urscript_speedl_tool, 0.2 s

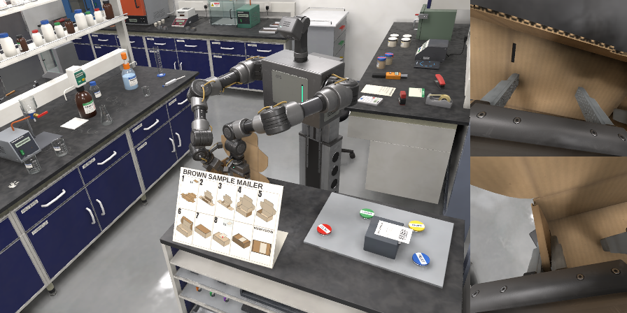R -165 1082 1579, 42 82 40, 66 2 -75, 9. L -79 1090 1463, 0 100 0, -70 0 72, 99. Base. Camera 1995, -5 54 84, 100 9 0

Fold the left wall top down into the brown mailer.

speedl(in_tool([0.000, -0.004, 0.000, 0.00, 0.00, 0.00]), a=5) # right
rq_move(227) # right
speedl(in_tool([0.000, 0.000, 0.000, 0.00, 0.00, 0.00]), a=5) # left
rq_move(25) # left
set_base([0.000, 0.000, 0.00])
